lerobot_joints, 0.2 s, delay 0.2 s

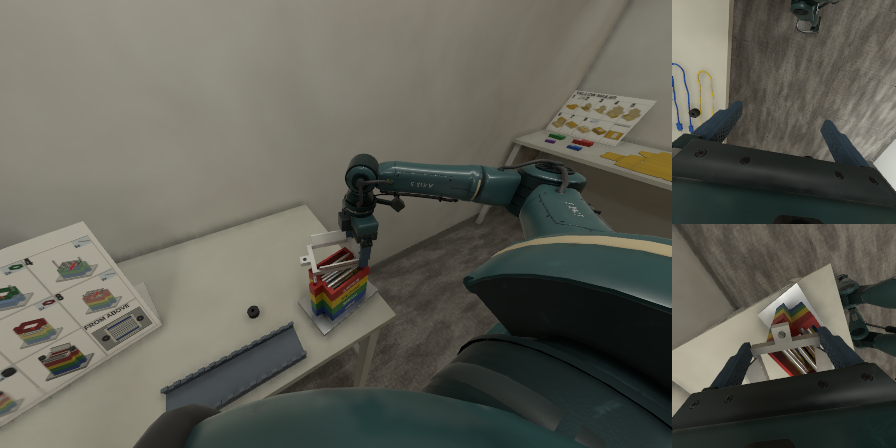R joints 73 66 -77 113 -98 89 152, 411 -302 162, 0 0 -100, -96 28 0, 91. L joints 91 138 -85 140 -86 94 -88, 131 459 227, 0 0 -100, -100 0 0, 110. Torso joints 439. Base. Head -32 40. Camera 101 -45 576, 65 -41 -64, -53 -85 0
{"right_j1.pos": 72.6, "right_j2.pos": 66.1, "right_j3.pos": -77.4, "right_j4.pos": 112.7, "right_j5.pos": -97.7, "right_j6.pos": 89.5, "right_j7.pos": 152.1, "right_grip.pos": 83, "left_j1.pos": 91.5, "left_j2.pos": 138.4, "left_j3.pos": -85.1, "left_j4.pos": 140.4, "left_j5.pos": -86.2, "left_j6.pos": 94.5, "left_j7.pos": -88.1, "left_grip.pos": 100, "t1.pos": 438.8, "forward.pos": 0.0, "left.pos": 0.0, "turn_left.pos": 0.0, "pan.pos": -32.3, "tilt.pos": 40.0}

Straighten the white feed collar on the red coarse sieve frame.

{"right_j1.pos": 73.9, "right_j2.pos": 66.2, "right_j3.pos": -77.8, "right_j4.pos": 112.9, "right_j5.pos": -96.9, "right_j6.pos": 90.0, "right_j7.pos": 152.2, "right_grip.pos": 68, "left_j1.pos": 91.5, "left_j2.pos": 138.4, "left_j3.pos": -85.4, "left_j4.pos": 140.4, "left_j5.pos": -86.5, "left_j6.pos": 94.3, "left_j7.pos": -88.2, "left_grip.pos": 100, "t1.pos": 440.1, "forward.pos": 0.0, "left.pos": 0.1, "turn_left.pos": 0.0, "pan.pos": -32.3, "tilt.pos": 40.0}
